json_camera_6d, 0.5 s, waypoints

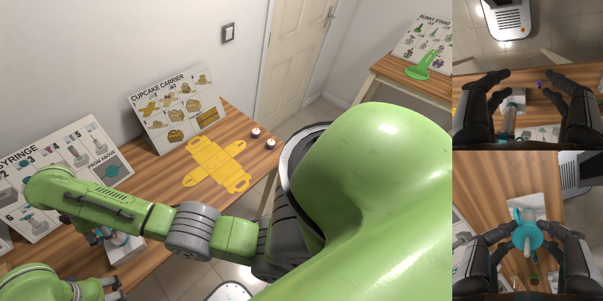R -358 230 640, 0 62 79, 44 70 -56, 28, tips 19 -21 145, 18 22 145, -18 26 146, -18 -26 146. L -304 377 524, 0 61 79, -83 44 -35, 56, tips 19 36 147, 18 -36 146, -18 -35 147, -18 36 147. Base. Camera 826, 0 -62 -79
{"right": {"position": [-0.358, 0.230, 0.640], "rotation": [0.897, -0.346, 0.275, 0.441, 0.705, -0.555], "gripper": 0.028, "thumb": [0.019, -0.021, 0.145], "index": [0.018, 0.022, 0.145], "middle": [-0.018, 0.026, 0.146], "ring": [-0.018, -0.026, 0.146]}, "left": {"position": [-0.304, 0.377, 0.524], "rotation": [0.561, 0.654, -0.507, -0.828, 0.441, -0.348], "gripper": 0.056, "thumb": [0.019, 0.036, 0.147], "index": [0.018, -0.036, 0.146], "middle": [-0.018, -0.035, 0.147], "ring": [-0.018, 0.036, 0.147]}, "base": [0.000, 0.000, 0.000]}

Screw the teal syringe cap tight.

{"right": {"position": [-0.358, 0.230, 0.640], "rotation": [0.794, 0.478, -0.375, -0.607, 0.625, -0.490], "gripper": 0.013, "thumb": [0.018, 0.004, 0.133], "index": [0.018, -0.017, 0.124], "middle": [-0.018, -0.017, 0.123], "ring": [-0.018, 0.018, 0.122]}, "left": {"position": [-0.304, 0.377, 0.524], "rotation": [0.561, 0.654, -0.507, -0.828, 0.440, -0.348], "gripper": 0.056, "thumb": [0.019, 0.036, 0.147], "index": [0.018, -0.036, 0.146], "middle": [-0.018, -0.036, 0.146], "ring": [-0.018, 0.036, 0.146]}, "base": [0.000, 0.000, 0.000]}
